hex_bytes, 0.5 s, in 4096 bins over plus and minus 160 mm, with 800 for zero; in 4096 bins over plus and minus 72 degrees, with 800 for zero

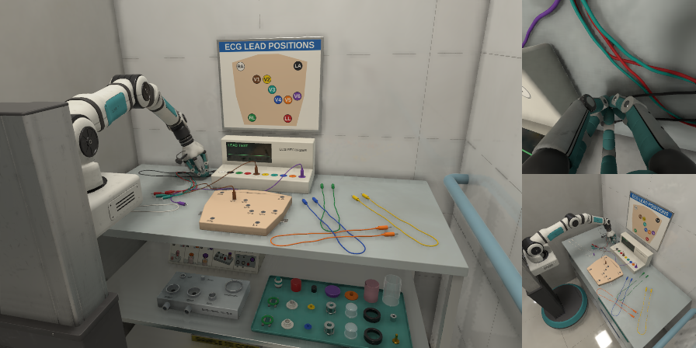R -264 547 1491, 38 93 5, -18 2 98, 9, tips 0 -9 147, 8 -1 148, 7 13 146, -8 11 146, -8 -2 150. Base. Camera 570, -1 35 94, 100 3 0

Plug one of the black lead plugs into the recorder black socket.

8537E27C47FD7FA801FFF8008007F68017FC7F57FF8047FD8047FE7F98067FF7F9800800800
